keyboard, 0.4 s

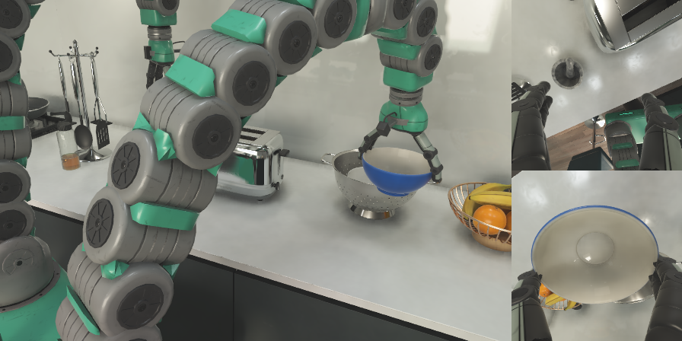R 308 337 788, 13 98 16, -72 -2 69, 126, tips 0 -82 140, 12 79 142, -12 79 143. L -236 278 1068, 0 100 0, 55 0 -83, 126, tips 0 75 145, 12 -74 147, -12 -74 147. Camera 545, 1 41 91, 100 -3 0

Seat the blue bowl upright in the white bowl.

R> d3 r9 w52
